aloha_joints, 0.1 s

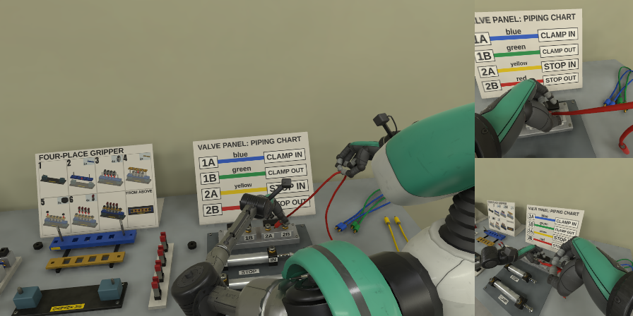R joints 36 32 -13 123 52 -85 60, 489 -103 1156, 6 66 -74, 100 -9 1, 0, tips 17 36 107, 19 52 108, 7 44 66, -10 42 58, -21 41 53. L joints 61 31 -66 80 58 -40 52, 612 7 961, -1 -58 -82, -100 8 -4, 14, tips 15 -26 124, 15 -68 125, 7 -43 74, -10 -41 66, -22 -39 59. Torso joints 325. Base. Camera -272 415 1673, 85 -26 -45, -32 -95 -6
[1.056, 0.533, -1.149, 1.400, 1.019, -0.697, 0.907, 0.15, 0.015, -0.026, 0.124, 0.015, -0.068, 0.125, 0.007, -0.043, 0.074, -0.010, -0.041, 0.066, -0.022, -0.039, 0.059, 0.636, 0.558, -0.225, 2.146, 0.909, -1.491, 1.051, 0.00, 0.017, 0.036, 0.107, 0.019, 0.052, 0.108, 0.007, 0.044, 0.066, -0.010, 0.042, 0.058, -0.021, 0.041, 0.053, 0.325, 0.000, 0.000, 0.000]

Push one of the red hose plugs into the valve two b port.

[1.058, 0.541, -1.146, 1.405, 1.027, -0.700, 0.901, 0.11, 0.015, -0.027, 0.124, 0.015, -0.067, 0.125, 0.006, -0.043, 0.074, -0.010, -0.040, 0.066, -0.021, -0.039, 0.059, 0.636, 0.558, -0.225, 2.146, 0.909, -1.491, 1.052, 0.00, 0.018, 0.042, 0.104, 0.020, 0.048, 0.106, 0.006, 0.044, 0.066, -0.010, 0.042, 0.058, -0.021, 0.041, 0.053, 0.325, 0.000, 0.000, 0.000]
